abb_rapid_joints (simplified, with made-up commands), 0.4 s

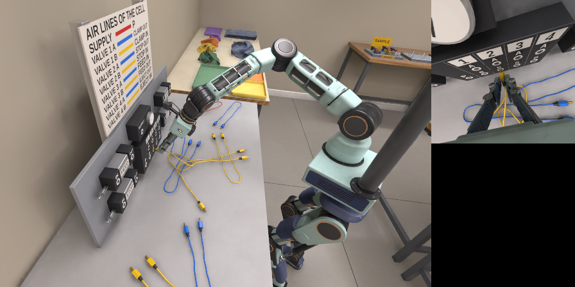R joints 5 68 69 92 -95 49 58, 589 403 79, 43 30 -85, 57 -82 0, 13. Torso joints 384. Base. Camera 3 850 692, 46 -63 -62, -76 -64 8
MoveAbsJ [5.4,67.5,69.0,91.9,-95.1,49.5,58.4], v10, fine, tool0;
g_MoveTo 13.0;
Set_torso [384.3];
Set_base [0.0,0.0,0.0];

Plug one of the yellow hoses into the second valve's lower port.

MoveAbsJ [3.8,68.6,68.4,88.5,-95.0,48.9,56.8], v40, fine, tool0;
g_MoveTo 0.5;
Set_base [0.2,-0.1,0.0];
